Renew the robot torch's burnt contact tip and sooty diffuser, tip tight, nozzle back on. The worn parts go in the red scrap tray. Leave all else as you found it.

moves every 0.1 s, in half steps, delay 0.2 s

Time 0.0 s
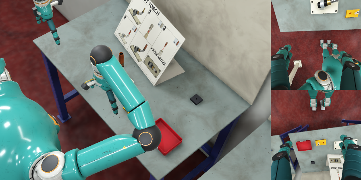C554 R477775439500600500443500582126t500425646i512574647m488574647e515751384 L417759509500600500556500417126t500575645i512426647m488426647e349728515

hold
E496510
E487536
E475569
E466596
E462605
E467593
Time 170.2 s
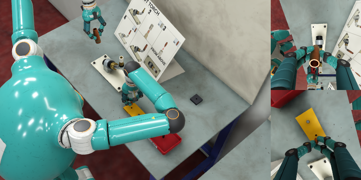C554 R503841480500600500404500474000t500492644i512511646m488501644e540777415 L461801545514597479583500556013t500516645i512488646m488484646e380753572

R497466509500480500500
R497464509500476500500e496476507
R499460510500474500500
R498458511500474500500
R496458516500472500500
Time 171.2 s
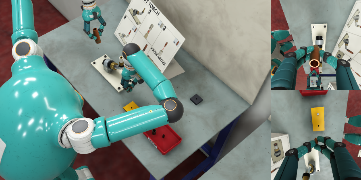C554 R502820487500600500425500433000t500491644i512510646m488501644e537767421 L461801545514597479583500556013t500516645i512488646m488484646e380753572

R492460526500470500500
R494464524500470500500
R491464527499472499500e484480529
R488464530497474500500 Le500502500
R485464533496476502500e479478537
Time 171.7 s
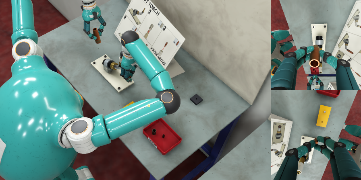C554 R500809493500600500447500415000t500491644i512510646m488501644e534763428 L461801545514597479583500556013t500516645i512488646m488484646e379752571

R485470533494478503500 Le501512501
R484456537497478500500e471470539
R483476533496480502500e471474539 Le501508501
R483468536497480500500e467460532
R485484533496480502500
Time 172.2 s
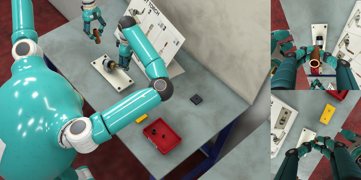C554 R496799503499600496466496406000t500491644i512510646m488501644e527756439 L462801545514597479583500556013t500516645i512488646m488484646e379753571

R484482534499480501500
R485496533496482502500
R486500536497484500500
R484504537497484500500e470498535
R485508530497484500500
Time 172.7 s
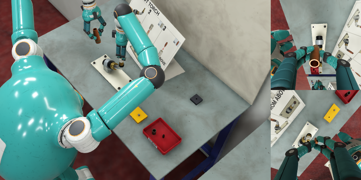C554 R492797512499600492483492402000t500491644i512510646m488501644e520755449 L461801545514597479583500556013t500516645i512488646m488484646e380753571

R489510523500486500500
R495516511500492500500
R499516504
R500512503
hold
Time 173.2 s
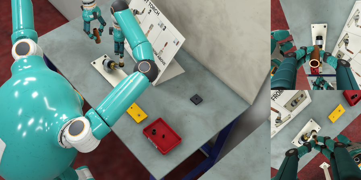C554 R490800517500600490492490401000t500491644i512510646m488501644e516756454 L461801545514597479583500556013t500516645i512488646m488484646e380753571

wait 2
R499502499
hold
R499502501
R499502501
R500502500
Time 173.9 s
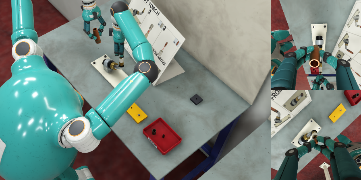C554 R490801517500600491492491401000t500491644i512510646m488501644e516756454 L461801545514597479583500556013t500516645i512488646m488484646e380753571

Lt500471484m500531483
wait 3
R501502501
hold
R499504501
hold
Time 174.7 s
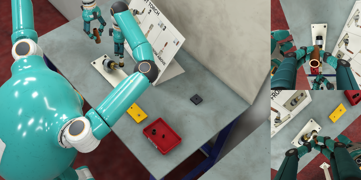C554 R490801517500600490492490401000t500491644i512510646m488501644e516757455 L461801545514597479583500556013t500516645i512488646m488484646e380753571

R499502499
hold
R500502500
R500502500
R501502499
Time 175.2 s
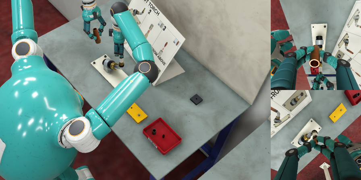C554 R490802517500600490492490401000t500491644i512510646m488501644e516757455 L461801545514597479583500556013t500516645i512488646m488484646e380753571

R501502499
hold
hold
R500502500
hold
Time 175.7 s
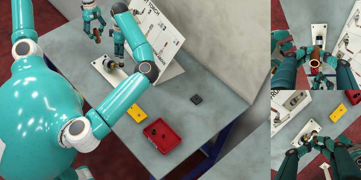C554 R490803517500600491492491401000t500491645i512510646m488500644e516757454 L461801545514597479583500556013t500516645i512488646m488484646e380753571

R501504499
hold
R500500500
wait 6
R500500500500506500500
R500502500500514500500
R501502501500524500500
R501500501499534501500
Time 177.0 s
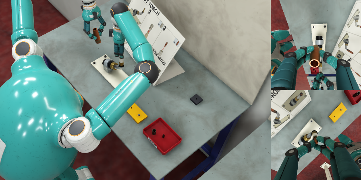C554 R490802517499600491487491401000t500491645i512510646m488500644e516757454 L461801545514597479583500556013t500516645i512488646m488484646e380753571

R501502501499538501500
R501502501500538500500
R503500500500538500500
R503502500500540500500
R501502501500540500500
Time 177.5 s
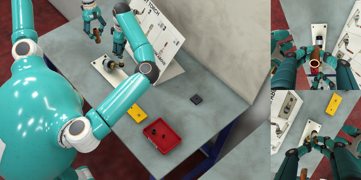C554 R490802518496600491456490411000t500491645i512510646m488500644e517758454 L461801545514597479583500556013t500516645i512488646m488484646e380753571

R501500501500538500500
R503502500500538500500
R503502500500538500500
R503500500500538500500
R503500500500538500500
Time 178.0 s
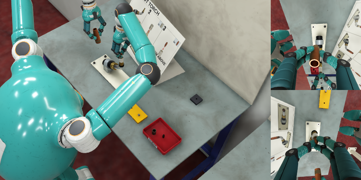C554 R490803518493600493427490433000t500491645i512510646m488500644e518758453 L461801545514597479583500556013t500516645i512488646m488484646e380753571

R503502500500538500500
R503502500500538500500
R503500500500540500500
R503500500500540500500
R503502500500538500500
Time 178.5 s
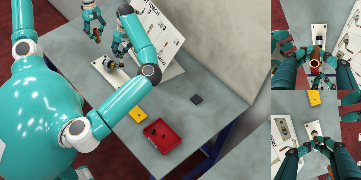C554 R490803518491600496408490463000t500491645i512510646m488500644e519757451 L461801545514597479583500556013t500516645i512488646m488484646e380753571

R503502500500538500500
R503500500499538501500
R503500500499538501500
R503502500500538500500
R501500499500538500500
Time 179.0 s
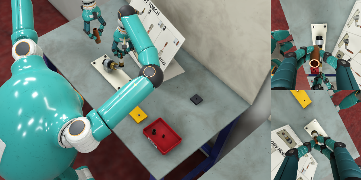C554 R491803518490599499401490498000t500491644i512510646m488500644e521757449 L461801545514597479583500556013t500516645i512488646m488484646e380753571

R501500499500538500500
R503502500500538500500
R501502499499540499500
R501500499500540500500
R501502499500538500500
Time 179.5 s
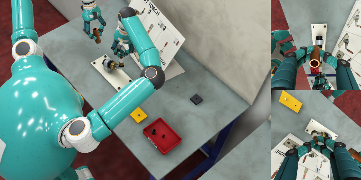C554 R491803518490600502406490533000t500491644i512510646m488500644e522756447 L461801545514597479583500556013t500516645i512488646m488484646e380753571

R503502497500538500500
R501500499500538500500
R501502499500538500500
R501502499500538500500
R501500499500540500500
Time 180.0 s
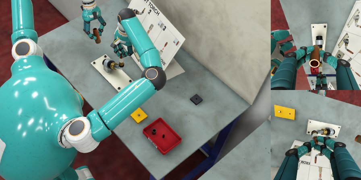C554 R492803518492600506424490564000t500491644i512510646m488500644e523755445 L461801545514597479583500556013t500516645i512488646m488484646e380753571

R501500499500538500500
R501502499500538500500
R501502499500538500500
R501500499500538500500
R501500499500538500500
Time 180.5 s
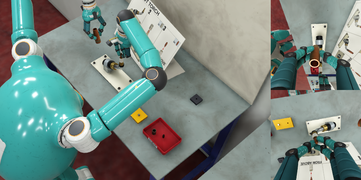C554 R492803518494600508451490587000t500491644i512510646m488500644e523753444 L461801545514597479583500556013t500516645i512488646m488484646e380753571

R501502499500540500500
R501502499500540500500
R500500497500538500500
R500502497500538500500
R501502499499538501500
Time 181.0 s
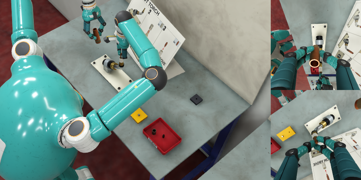C554 R492803517497600510485490598000t500491644i512510646m488500644e523751443 L461801545514597479583500556013t500516645i512488646m488484646e379753571

R501500499497538500500
R500502497499538499500
R500502497500540500500
R500500497500540500500
R500502497500538500500
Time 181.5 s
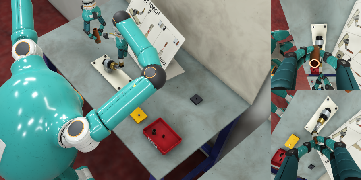C554 R492803517501600509525491596000t500491644i512510646m488500644e522749442 L461801545514597479583500556013t500516645i512488646m488484646e379753571

R499502499500538500500
R499502499500538500500
R499502499500538500500
R499500499500538500500
R499502499499538499500
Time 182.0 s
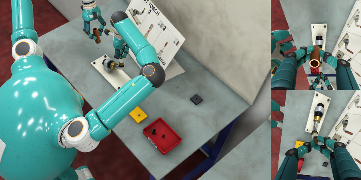C554 R492803516504600509554491584000t500491644i512510646m488500644e521747443 L461801545514597479583500556013t500516645i512488646m488484646e380753571

R499502499499538499500
R499500499500540500500
R500502500500538500500
R500502500500538500500
R499500499500538500500
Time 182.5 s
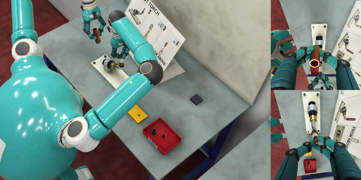C554 R492803516507600506580491559000t500491645i512510646m488500644e519745444 L461801545514597479583500556013t500516645i512488646m488484646e380753571

R499502499500538500500
R499502499500538500500
R500500500500540500500
R500500500500540500500
R500502500500538500500
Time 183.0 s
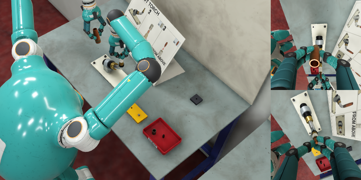C554 R491803516508600503596491527000t500491645i512510646m488500644e517743445 L461801545514597479583500556013t500516645i512488646m488484646e380753571

R497502500500538500500
R497502500499538501500
R499500501499538501500
R500500500499538499500
R500502500499538499500
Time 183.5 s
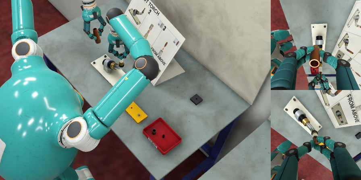C554 R491803516508600500599492491000t500491645i512510646m488500644e515742447 L461801545514597479583500556013t500516645i512488646m488484646e380753571

R499502501500538500500t500508497m500497499
R499502501500538500500
R499500501500538500500
R500502500500532500500
R500502500500524500500
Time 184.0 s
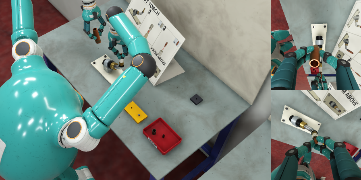C554 R491803516508600496590491457000t500491645i512510646m488500644e512741449 L461801545514597479583500556013t500516645i512488646m488484646e380753571

R500502500500514500500
hold
hold
Rt500507497i500493497
Rt500503499i500497499m500499500
Rt500499500i500501500m500501500
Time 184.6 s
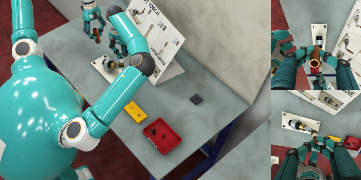C554 R490803516508600495584491447000t500491645i512510646m488500644e512741449 L461801545514597479583500556013t500516645i512488646m488484646e380753571

Rt500498500i500502500m500502500
Rt500497500i500503500m500503500
Rt500496500i500504500m500505500
Rt500492500i500507500m500512501
Ri500504500m500512501
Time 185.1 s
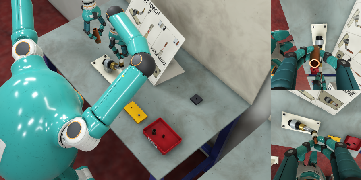C554 R490803516508600495584491447003t500488645i512513646m488503644e512741449 L461801545514597479583500556013t500516645i512488646m488484646e380753571

Rt500496500m500511502
hold
hold
R500498500503500503500
R501500499504500507500
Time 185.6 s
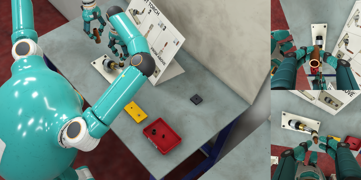C554 R490803516508600495584491447018t500481645i512517646m488516646e512741449 L461801545514597479583500556013t500516645i512488646m488484646e380753571

R504500498506500511500
R504502498506500511500
R501502499504500507500
hold
hold
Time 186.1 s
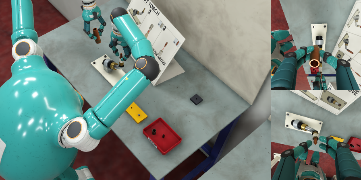C554 R491803516500600500585500447018t500481645i512517646m488516646e516742446 L462801545514597479583500556013t500516645i512488646m488484646e380753571

hold
R500500500500484500500
R501500499500466500500
R501500499500446500500
R504500498500430500500e507512501
R504500501500422500500
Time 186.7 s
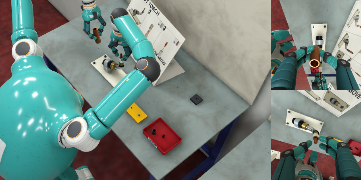C554 R491803515500600500592500462018t500481645i512517646m488516646e517744446 L461801545514597479583500556013t500516645i512488646m488484646e380753571

R504500501500422500500
R503500500500422500500
R504500498500422500500e504512501
R504502498500422500500 Le500500500
R504500501500422500500
